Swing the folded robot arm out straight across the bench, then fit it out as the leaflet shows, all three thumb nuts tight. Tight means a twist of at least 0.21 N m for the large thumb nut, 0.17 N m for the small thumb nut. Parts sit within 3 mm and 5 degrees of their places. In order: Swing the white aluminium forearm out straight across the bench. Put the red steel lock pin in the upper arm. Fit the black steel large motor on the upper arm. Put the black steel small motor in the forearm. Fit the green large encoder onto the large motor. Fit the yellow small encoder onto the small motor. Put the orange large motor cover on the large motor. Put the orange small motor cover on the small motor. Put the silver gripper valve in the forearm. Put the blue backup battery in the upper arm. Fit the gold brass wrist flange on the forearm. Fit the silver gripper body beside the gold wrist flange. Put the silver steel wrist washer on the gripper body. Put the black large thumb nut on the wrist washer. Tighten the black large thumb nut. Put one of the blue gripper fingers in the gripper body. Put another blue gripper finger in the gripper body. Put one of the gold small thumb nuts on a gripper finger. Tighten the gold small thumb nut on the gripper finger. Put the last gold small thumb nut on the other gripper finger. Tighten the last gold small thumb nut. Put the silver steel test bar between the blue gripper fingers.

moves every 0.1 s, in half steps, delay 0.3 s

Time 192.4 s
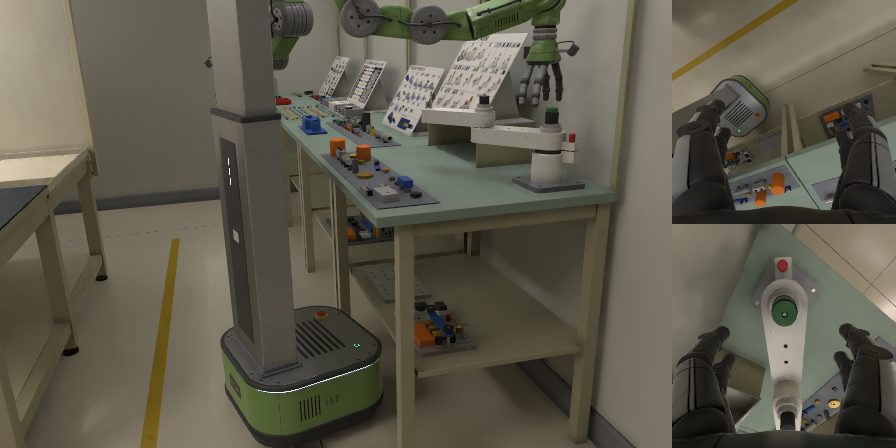C518 R623547651498600501432500426114t519436647i518566647m482566647r482434647e549499648 L396552801501600500525499597126t518574647i518426647m482426647r482574647e440515745

R411476582501496502500t500504500i500489500m500489500r500510500
R411480582501496502500t500505500i500488500m500488500r500512500
R411484582501494504500t500506500i500487500m500488500r500512500
R411488582501494504500t500508500i500488500m500488500r500512500
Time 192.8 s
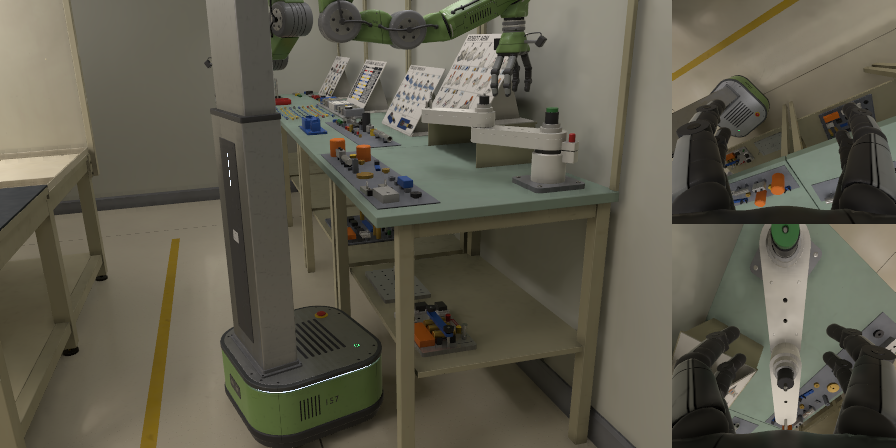C518 R606541667499600501434500425093t518444647i518553646m482553646r482446646e535501653 L396552801501600500525499597126t518574647i518426647m482426647r482574647e440515745

R410494580501494504500t500508500i500488500m500488500r500512500
R410496580501496502500t500508500i500488500m500488500r500512500e444488510 Le500502500
R408500580501496502500t500508500i500488500m500488500r500512500
R407502581501494502500t500509500i500490500m500489500r500511500
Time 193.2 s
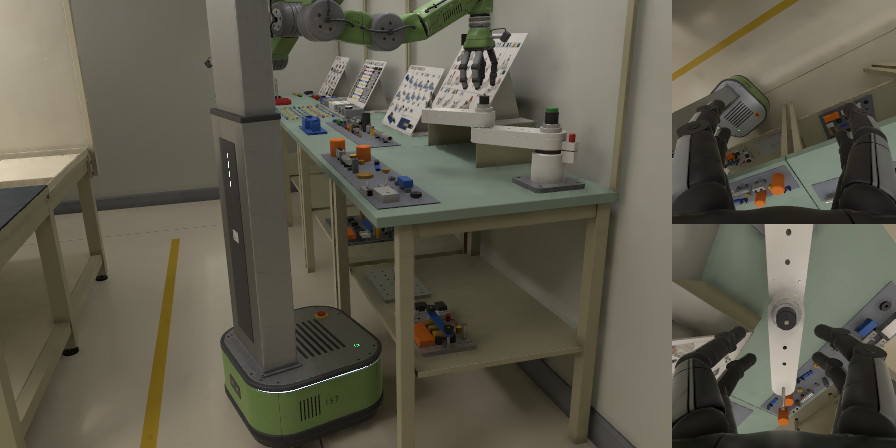C518 R588538684499600501437500422070t518453647i518539647m482539647r482460647e522502657 L396552802501600500525499597126t518574647i518426647m482426647r482574647e440515745

R408508580501494502500t500512500i500495500m500495500r500505500
R410510580501494502500t500512500i500496500m500496500r500505500
R410516580501496504500i500499500m500499500r500501500
R410522578501496504500t500505499i500489498m500489498r500511498
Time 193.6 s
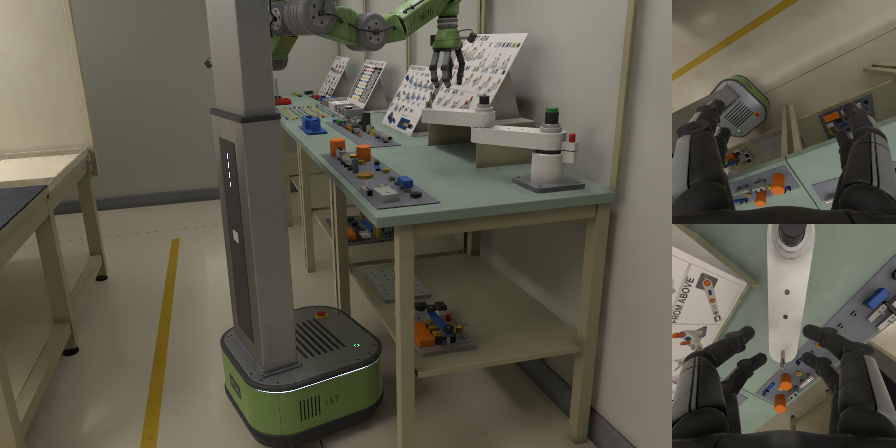C518 R569539702499600500440500420047t518463647i518527647m482527647r482473647e511502659 L396552802501600500525499597126t518574647i518426647m482426647r482574647e440515745

R414526577502494501500t500502500i500499500m500499500r500501500e482520516
R414530577502494501500t500505499i500495499m500495499r500506499e482516518
R413538575501496502500t500503500i500504501m500504501r500496501e485512519
R417544574501496502500t500502500e488516524
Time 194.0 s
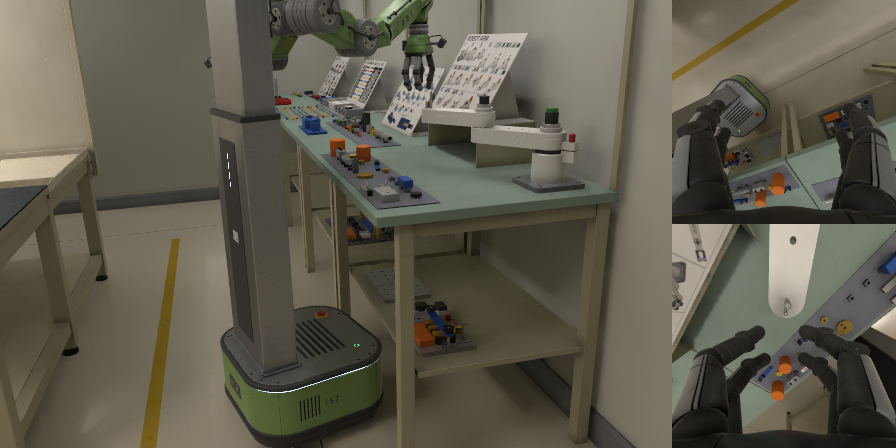C518 R550543719499600500443499418032t518472646i518521646m482521646r482479646e507505661 L396552802501600500525499597126t518574647i518426647m482426647r482574647e440515745

R420554571502496501500
R424560569502496501500
R427568566502496501500
R431572563
